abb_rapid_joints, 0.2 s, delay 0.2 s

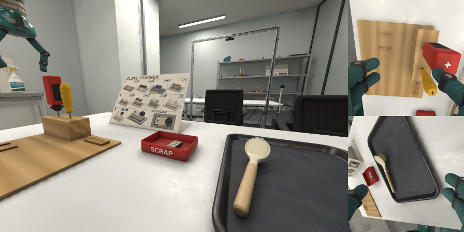R joints 155 116 -119 124 -53 59 -40, 436 -257 960, 23 60 -77, -27 -72 -64, 109, tips 0 -64 145, 12 63 146, -12 62 147. L joints 103 134 -74 74 -71 103 -21, 252 701 1012, 0 0 -100, 98 18 0, 75, tips 0 47 146, 12 -46 147, -12 -46 147. Torso joints 356. Base. Head 34 11. Camera 168 53 932, 81 55 -20, 57 -82 0
T_ROB_R: MoveAbsJ [155.2,116.1,-118.8,123.7,-52.9,58.6,-40.4], vmax, fine, tool0;
T_ROB_R: g_MoveTo 109.5;
T_ROB_R: Set_thumb [0.0,-64.1,145.2];
T_ROB_R: Set_index [11.5,62.7,146.4];
T_ROB_R: Set_middle [-11.5,62.3,146.9];
T_ROB_L: MoveAbsJ [102.7,134.5,-73.8,74.4,-71.0,102.6,-20.9], vmax, fine, tool0;
T_ROB_L: g_MoveTo 75.3;
T_ROB_L: Set_thumb [0.0,46.9,145.9];
T_ROB_L: Set_index [11.5,-45.5,146.5];
T_ROB_L: Set_middle [-11.5,-45.6,146.5];
Set_torso [356.2];
Set_base [0.0,0.0,0.0];
Set_head [34.4,11.5];

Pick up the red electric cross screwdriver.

T_ROB_R: MoveAbsJ [155.2,116.2,-118.8,123.8,-52.9,58.7,-40.4], vmax, fine, tool0;
T_ROB_R: g_MoveTo 109.8;
T_ROB_R: Set_thumb [0.0,-63.8,145.3];
T_ROB_R: Set_index [11.5,62.6,146.8];
T_ROB_R: Set_middle [-11.5,61.7,146.8];
T_ROB_L: MoveAbsJ [99.4,124.2,-67.8,62.5,-74.5,104.9,-22.1], vmax, fine, tool0;
T_ROB_L: g_MoveTo 70.8;
T_ROB_L: Set_thumb [0.0,45.7,144.9];
T_ROB_L: Set_index [11.5,-42.5,146.5];
T_ROB_L: Set_middle [-11.5,-42.6,146.5];
Set_base [0.1,-0.3,0.0];
Set_head [34.3,11.5];
